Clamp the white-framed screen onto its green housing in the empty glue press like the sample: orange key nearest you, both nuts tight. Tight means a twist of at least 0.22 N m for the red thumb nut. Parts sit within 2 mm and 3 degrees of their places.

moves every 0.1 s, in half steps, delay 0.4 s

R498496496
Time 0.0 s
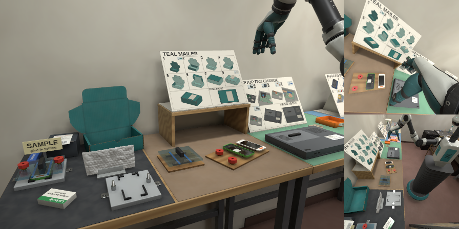C516 R583504458500600500488500599096t515488623i521606624m504606625r487607622l472604602e624512393

hold
Ri501500500r500489501l500498501
R499498499i502500500m501500500r500458494l502476507
Rm502500500r502436467l506446496
Rr503448447l507439468
Ri501500500r502476456l504462454
Rl502488463
Rl500500483
Rr500501495l501500494
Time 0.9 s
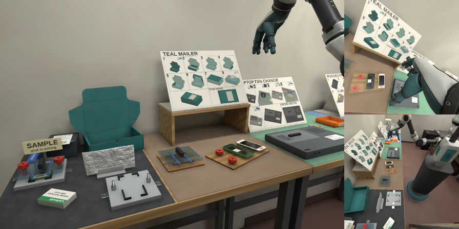C516 R583504458500600500488500599096t515488623i523605624m505606625r488563614l474578609e625512393

Rr500501496 B500500503
B501501510
B503502520
B504503531
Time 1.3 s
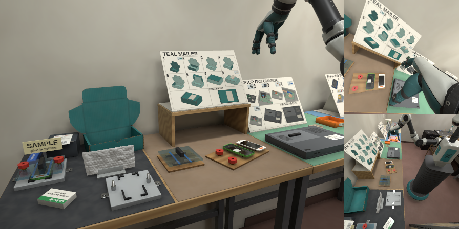C516 R583504458500600500488500599096t515488623i524605624m506606625r490539570l479539562e625512393

B505504542
B506505551
R497496494 B507506559
B508507566
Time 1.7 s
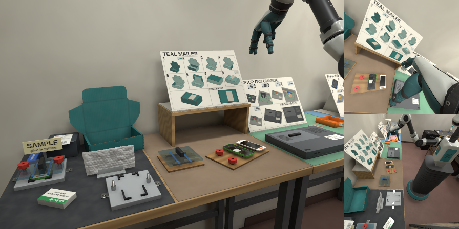C516 R579504457500600500485500599096t515488623i524605624m506606625r490540567l479539559e622512393

B509508572
B509508577
B509508581
B510509583
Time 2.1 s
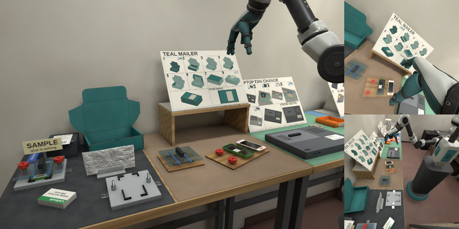C516 R556504452500600500471500596096t515488623i524605624m506606625r490540567l479539559e608512395

B510509584
B510509583
B509508580
B509508578
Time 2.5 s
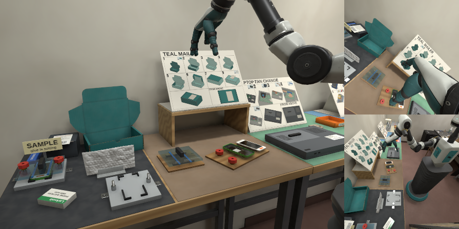C516 R522504438500600500451500587096t515488623i524605624m506606625r490540567l479539559e586512393

B509507573
B508507567
B507506559
B506505550
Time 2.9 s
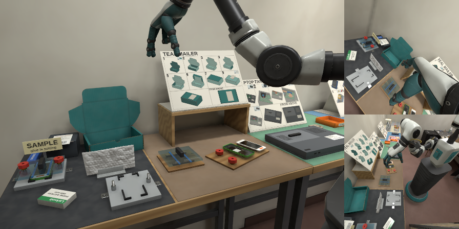C516 R490504414500600500431500573096t515488623i524605624m506606625r490540567l479539559e562512386

B505504541
B504503532
B503502521
B501501510
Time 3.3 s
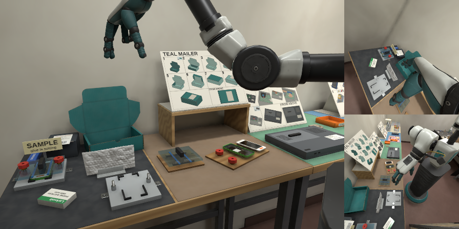C516 R469504390500600500418500558096t515488623i524605624m506606625r490540567l479539559e545512376

hold
hold
hold
hold
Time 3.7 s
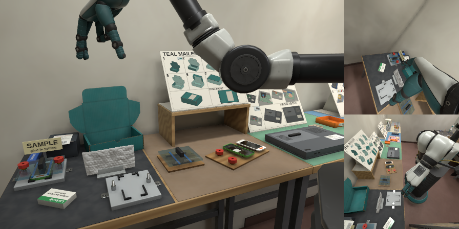C516 R460504376500600500413500550096t515488623i524605624m506606625r490540567l479539559e537512370

hold
hold
hold
hold
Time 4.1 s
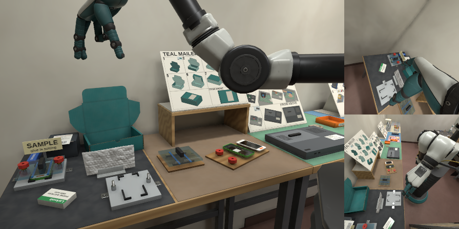C516 R460504375500600500413500549096t515488623i524605624m506606625r490540567l479539559e537512370

hold
R500500500499502501500
R496502504499506504500
R493504510499510507500
R489506514496512510500
R486508520496516513500
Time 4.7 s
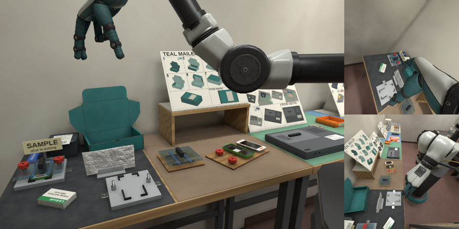C516 R460504375500600500413500549096t515488623i524605624m506606625r490540567l479539559e537512370

R484510526493520516500
R482514530493524519500
R480516536492528523500
R478516540492530526500
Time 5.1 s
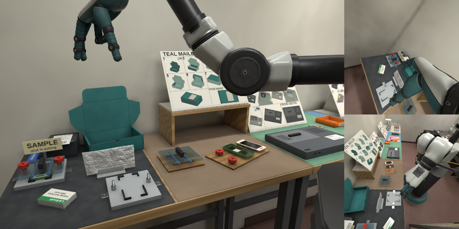C516 R458505377496600499416497554096t515488623i524605624m506606625r490540567l479539559e537514370

R477518544491532527500
R479520549490534531500
R480522556490536534500
R483522561488538539500
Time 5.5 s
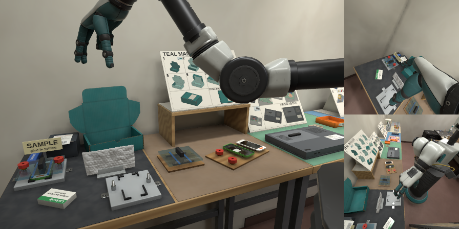C516 R454508383484599496425491566096t515488623i524605624m506606625r490540567l479539559e538519372

R487520563488538541500
R490520565488540544500
R496520568489540547500
R500518569489538550500
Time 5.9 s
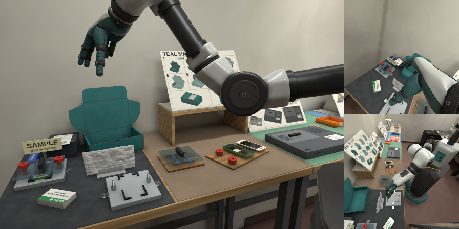C516 R449512393464593495445483581096t515488623i524605624m506606625r490540567l479539559e540527373

R509516569490536551500
R516514570492534555500
R526514569493534560500
R534512568496530562500
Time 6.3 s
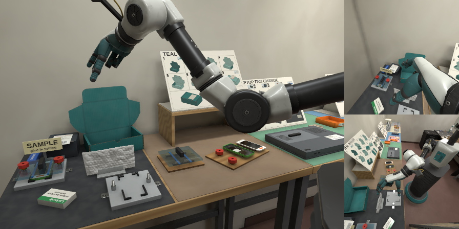C516 R446516406438579500473478594096t515488623i524605624m506606625r490540567l479539559e543538375

R544506570500526564500
R554500568507520565500
R563496565514514563500
R567492558526506557500
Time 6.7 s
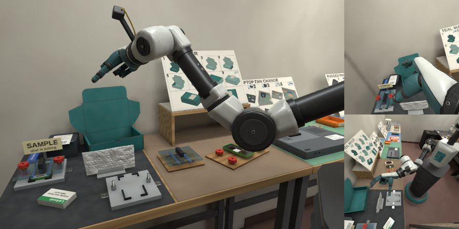C516 R447518421416553513503480598096t515488623i524605624m506606625r490540567l479539559e549550376

R566486549537500546500
R562484539546494533500
R557482530554490521500
R551486521563486510500
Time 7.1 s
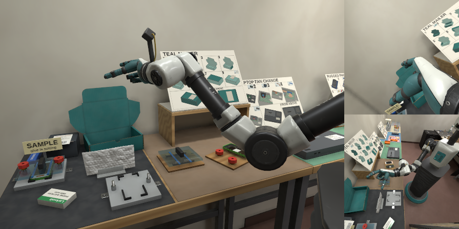C516 R456518435405514527524483596096t515488623i524605624m506606625r490540567l479539559e559563378

R544492514566486500500
R538500509568484490500
R538508503569482483500
R538520500570482478500
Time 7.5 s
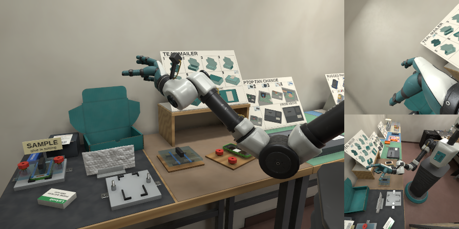C516 R468514444404484523528463589096t515488623i524605624m506606625r490540567l479539559e573572386

R541530498569480474500
R542542496566478469500
R545552496561476464500
R551562499558476462500
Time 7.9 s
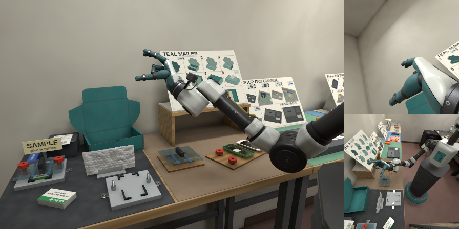C516 R476515446402482505516427567096t515488623i524605624m506606625r490540567l479539559e586574399

R558570503556474459500
R565574507553474456500
R572576511548476455500
R580576518544476454500
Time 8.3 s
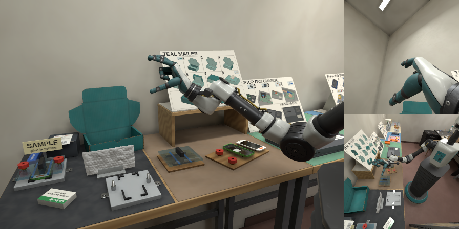C516 R484524445401504487492405530096t515488623i524605624m506606625r490540567l479539559e600571410

R587574522541478451500
R593570527537478450500
R597562529531480450500
R600554531527482451500
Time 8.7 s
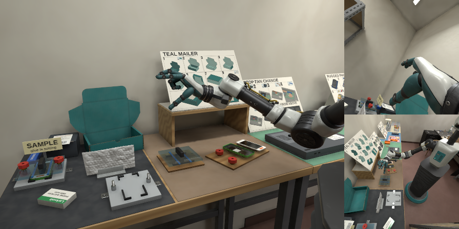C516 R496540447409537479464407493096t515488623i524605624m506606625r490540567l479539559e613564420

R603548531526484453500
R603538531524484454500
R600530531520486456500
R597522529517488459500
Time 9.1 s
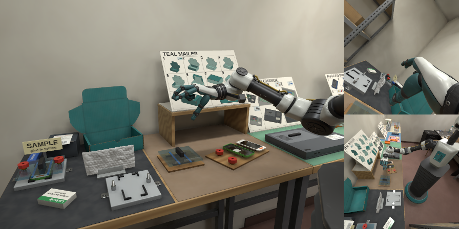C516 R514555452430568480440428466096t515488623i524605624m506606625r490540567l479539559e624556427

R593516527516490460500
R588510526513492463500
R580504523510494466500
R574500521509494470500
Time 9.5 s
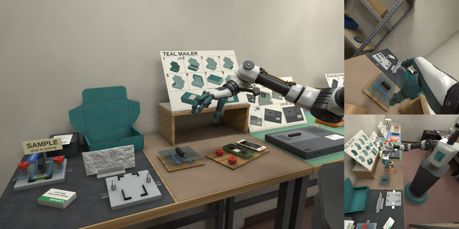C516 R535565459455588487426455450096t515488623i524605624m506606625r490540567l479539559e633547431

R564498517508494474500
R553496514507496479500
R543494510505498480500
R533494506504498484500
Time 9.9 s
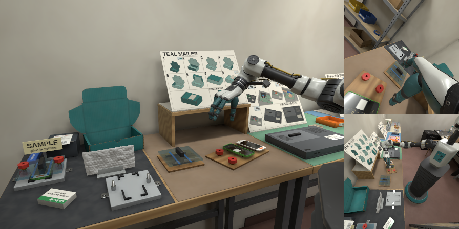C516 R552568465478597493421478442096t515488623i524605624m506606625r490540567l479539559e639540433

R523494502
R513496501501498496500
hold
R500496497501500499500
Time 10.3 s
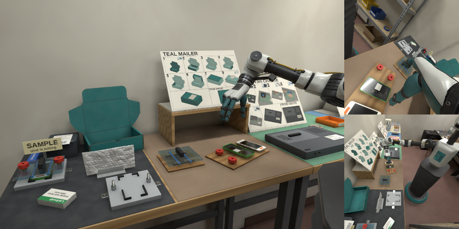C516 R564568468493600497421493440096t515488623i524605624m506606625r490540567l479539559e641536434

hold
hold
hold
hold
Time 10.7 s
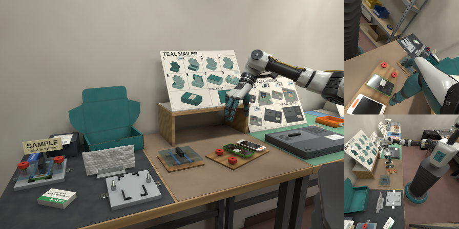C516 R567568469498600498421497439096t515488623i524605624m506606625r490540567l479539559e642535434

hold
R500494494
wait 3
R500522497t500506501i500491501m500493500
R499552499t500512501i500485501m500488500
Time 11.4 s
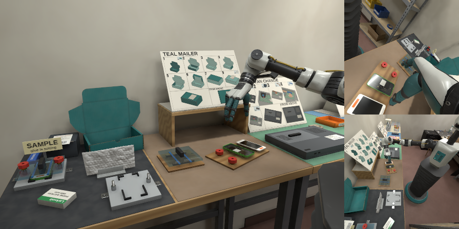C516 R567568469498600499421498439096t515488623i524605624m506606625r490540567l479539559e642534434

R500582497t500513501m500488500
R498592496t500506500i500496500m500495500
R501592496t500505500i500498500m500495500
R500580494t500504500i500498500m500498500r500500499
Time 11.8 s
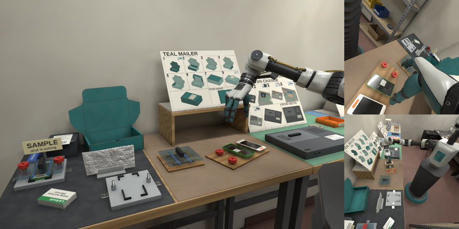C516 R567570469498600499421498439095t515491624i524600625m506602625r490540567l479539559e642534434

R501558496t500511501i500494500m500495500r500500497l500500498
R500536497t500504500i500499500m500498500r500500499l500501500
R501518499t500499500i500501500l500500501
R501508499r500500501
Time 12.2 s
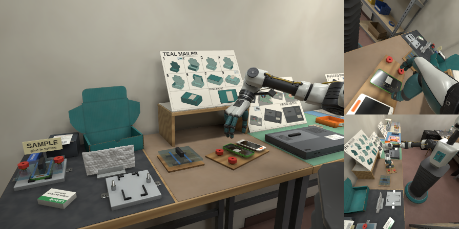C516 R567587469498600498421498439075t515502624i524591625m506593625r490540567l479539559e641543431

hold
hold
Rt500499500
hold
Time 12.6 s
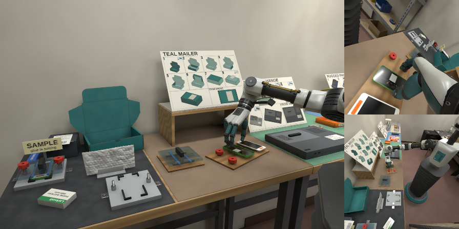C516 R567595469498600499421498439069t515506625i524589625m506590625r490540566l479539559e639548429

hold
R501516499
R500532500
R500540500
R500532500
R500520497
hold
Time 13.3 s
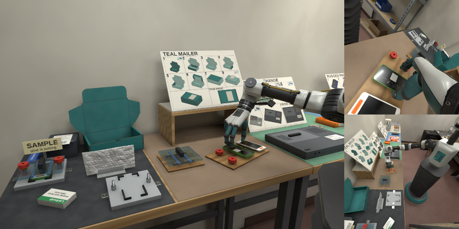C516 R567597469498600499421498439071t515504625i524590625m506590625r490540566l479539560e639548428

hold
hold
hold
R500498497
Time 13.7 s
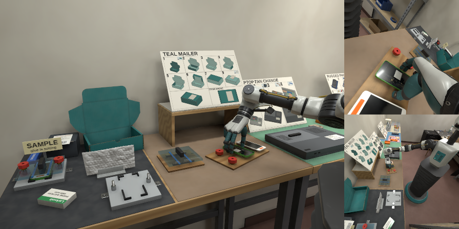C516 R567603469498600498421498439071t515504625i524590625m506590625r490540566l479539560e637552427

Rt500504500i500495500m501495500
hold
Rt500504500i500495500m500495500
Rt500504500i500495500m500495500
Rt500504500i500495500m500495500
Rt500504500i500495500m500495500
Rt500499500i500499500m500495500
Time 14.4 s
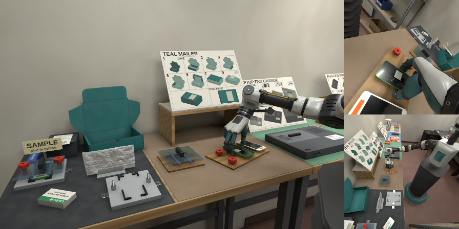C516 R567603469498600499421498439065t515506625i524586625m507586625r490540566l479539560e637553427

Rt500503500i500499500m500499500
Rt500510499i500496499m500497499r500500498l500500498
Rt501517498i499493499m500495498r500500497l501500497
Rt501517498i499493499m500493498
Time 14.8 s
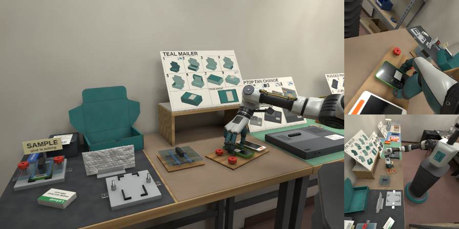C516 R567603469498600499421498439057t515509625i524581626m506581626r490540566l479539560e637553427

Rt501517498i499490499m500491498r500500497l501501497
R500494497r500500497
R500484497l501500498
R500470497r500500497l500500498
R500446497
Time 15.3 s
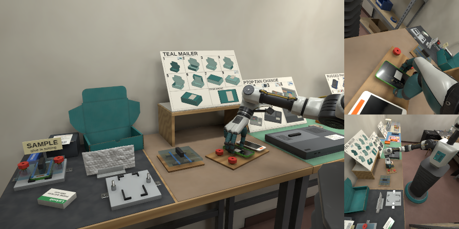C516 R567604469498600499421498439055t515511624i523581625m507581625r490540563l479539557e637553427

R500430497r500501497l500500498
R500428497
R501438496r500501498l500501498
R500460497
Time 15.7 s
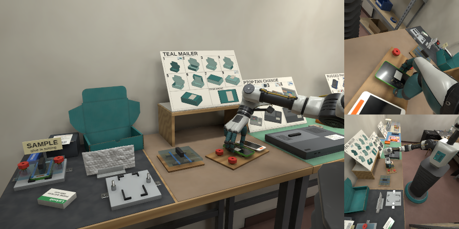C516 R567601469498600499421498439054t515511624i524580625m507580625r490540560l479540555e637552427

hold
Rr500501499l500501499
hold
hold
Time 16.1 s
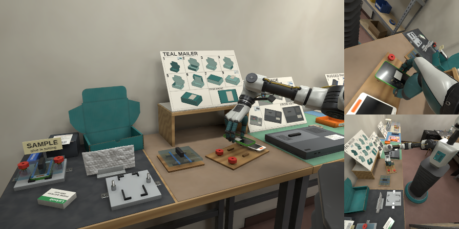C516 R567590469498600499421498439054t515511624i524580625m507580625r490541558l479540552e640545430

R475494477500502500500r499502499
R448492456500504500500
R418492433499506499500
R402494423499508499500
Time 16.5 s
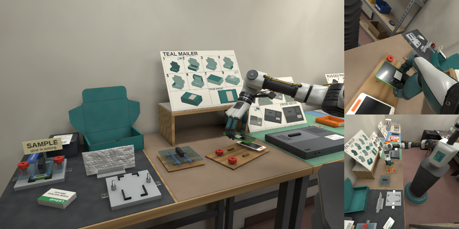C516 R567588469498600499421498439054t515511624i524580625m507580625r490542556l478541551e641544430

R393494415499510499500
R394496411501510499500
R394498411501510499500
R392500411500510500500
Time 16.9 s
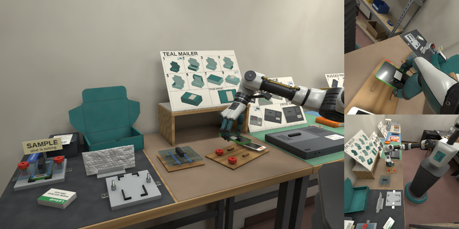C516 R559587463498600498420498441054t515511624i524580625m507580625r490543556l478542551e637549429

R386498414499510499500
R385494418499510499500
R383492425500510500500
R382492432501510499500
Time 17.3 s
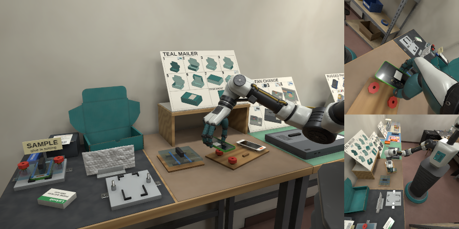C516 R539587446499600498416499446054t515511624i524580625m507580625r490543556l478542551e619565420

R378494440501510499500
R374492444501510499500
R373494445500510500500
R371496447500510500500
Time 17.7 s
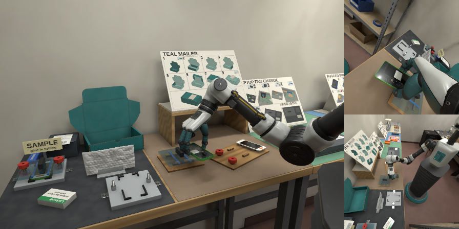C516 R517587431500600497412498452054t515511624i524580625m507580625r490543556l478542551e593573404

R371498447500510500500
R376498448500510500500
R398512456501508501500
R426530468501506501500
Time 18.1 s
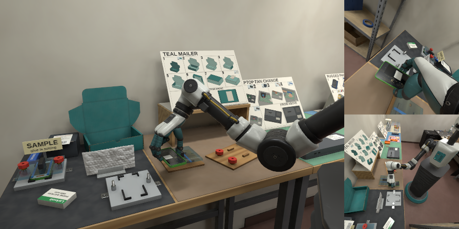C516 R493587421501600496409500458054t515511624i524580625m507580625r490543556l478542551e570568389

R463538484
R487530496
R501520501
R503512500
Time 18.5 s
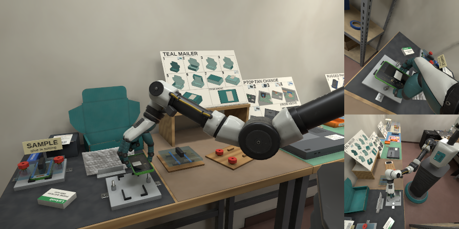C516 R470588411502600495407500463054t515511624i524580625m507580625r490543556l478542551e554555382

hold
R501502499
hold
hold
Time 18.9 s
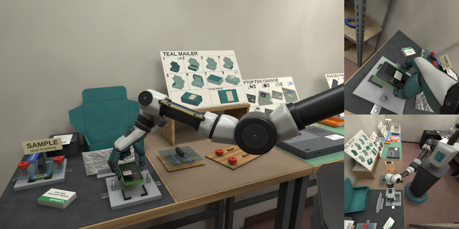C516 R465594409502600496407500464054t515511624i524580625m507580625r490543556l478542551e552552381

R503496497
hold
hold
hold
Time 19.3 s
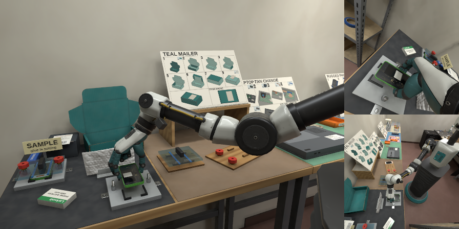C516 R465595409502600496407500464054t515511624i524580625m507580625r490543556l478542551e552553381

R501508493
R503522491501502501500
R503530491
R501528496
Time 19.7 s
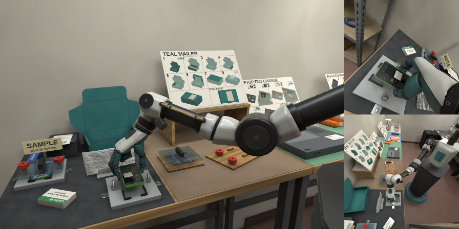C516 R465595409501600496407500464054t515511624i524580625m507580625r490543556l478542551e553553381

R503518497
R503508500
R501500499
R501498499
